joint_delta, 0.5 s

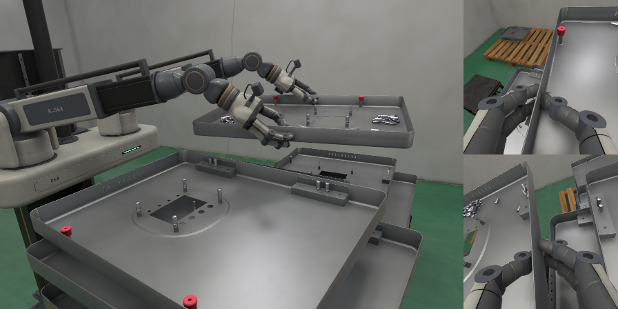R joints -18 99 131 1 -44 115, 761 66 1003, 78 27 -56, 6 -93 -36, 0, tips 0 -7 144, 12 3 145, -12 10 147. L joints 24 102 95 0 -46 81, 699 457 1016, 75 34 -56, 32 -94 -13, 0, tips 0 7 144, 12 -6 146, -12 -7 146. Torso joints 543. Camera 1037 -619 1219, -50 80 -33, 85 52 -6

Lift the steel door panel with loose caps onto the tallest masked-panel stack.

R643504490726458232500t500526483i500482490m500475487 L345517443274444769501t500474482i500521488m500522488 T501
